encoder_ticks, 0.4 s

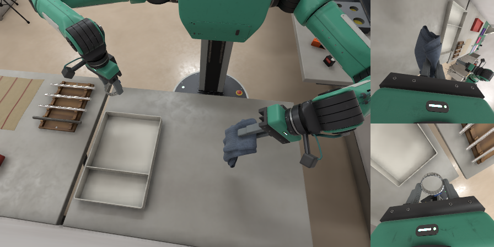R joints 95 72 -84 123 -83 98 -101, 457 -349 946, 0 0 -100, -46 -89 0, 58. L joints 74 39 -56 96 106 -79 54, 613 95 1010, 0 -69 -72, 0 -72 69, 11. Torso joints 529. Base. Camera 864 -13 1514, -46 -10 -88, -15 99 -3
3128,2869,1088,3452,1105,3159,899,58,2890,2494,1413,3143,3249,1146,2663,11,529,0,0,2048

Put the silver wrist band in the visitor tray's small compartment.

3127,2946,1077,3409,1084,3156,761,55,2927,2403,1367,3133,3204,1183,2741,6,531,0,0,2048
